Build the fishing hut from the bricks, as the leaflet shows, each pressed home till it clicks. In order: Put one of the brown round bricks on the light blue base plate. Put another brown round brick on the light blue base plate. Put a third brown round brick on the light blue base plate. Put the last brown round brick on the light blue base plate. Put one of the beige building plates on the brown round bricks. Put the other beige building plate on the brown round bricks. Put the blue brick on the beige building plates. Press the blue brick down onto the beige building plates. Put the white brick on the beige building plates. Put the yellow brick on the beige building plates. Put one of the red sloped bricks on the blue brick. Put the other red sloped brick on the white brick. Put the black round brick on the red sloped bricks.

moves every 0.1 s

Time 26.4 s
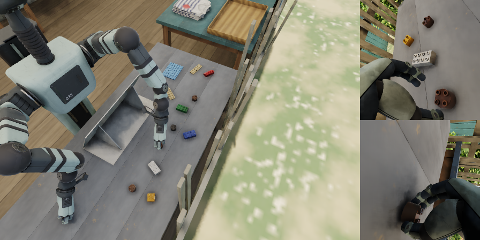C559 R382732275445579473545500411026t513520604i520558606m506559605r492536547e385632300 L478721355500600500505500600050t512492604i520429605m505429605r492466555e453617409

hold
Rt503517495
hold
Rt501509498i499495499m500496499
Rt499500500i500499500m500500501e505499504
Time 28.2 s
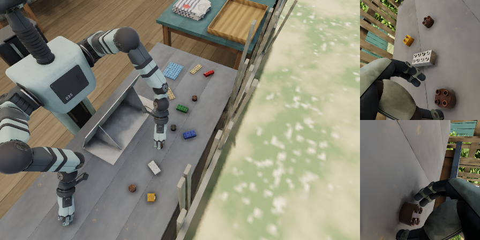C559 R382732275446579473545500411050t513508604i520571605m506570605r492534555e386632301 L478721355500600500505500600050t512492604i520429605m505429605r492466555e453617409

R499499501e505498505
Re508497508
R500498501
R501497502e506496507
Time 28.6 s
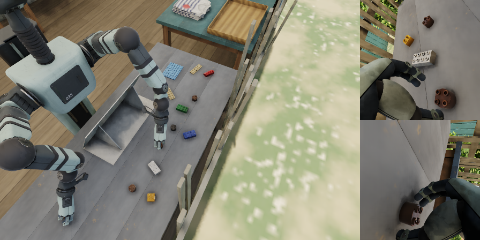C559 R382732275446579473545500411050t513508604i520571605m506570605r492534555e388631303 L478721355500600500505500600050t512492604i520429605m505429605r492466555e453617409

R502496502e507495509
R503493502e505493508
R503489503
R504484504
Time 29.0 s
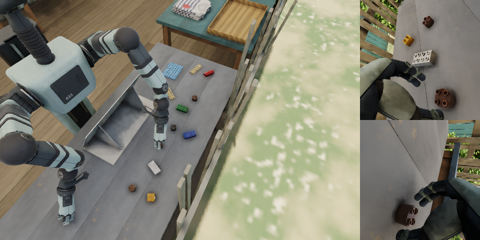C559 R383729275446579473545500411050t513508604i520571605m506570605r492534555e389628306 L478721355500600500505500600050t512492604i520429605m505429605r492466555e453617409

R506481505
R505483503501500497500
R500489500505500491500
R495494498507500486500
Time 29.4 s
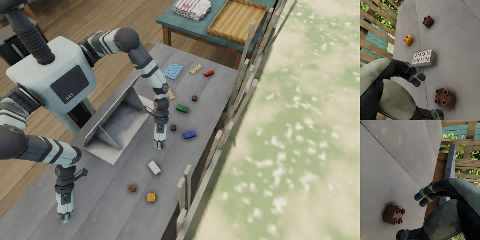C559 R385723276450583475545500411050t513508604i520571605m506570605r492534555e384620306 L478721355500600500505500600050t512492604i520429605m505429605r492466555e453617409

R492495497508500483500
R492495497508500483500
R494495497508500483500
R494495498508500484500
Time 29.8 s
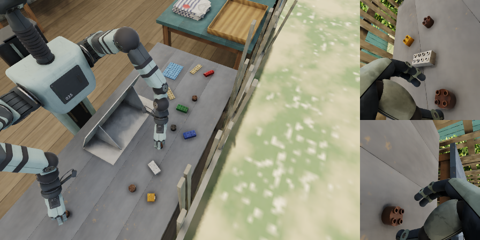C559 R383722275471595485545500411050t513508604i520571605m506570605r492534555e360615298 L478721355500600500505500600050t512492604i520429605m505429605r492466555e453617409

R494495498508500484500e421509487
R493495498508500484500e418518492
R494496498508500483500e426519501
R496497499507500487500e449513505
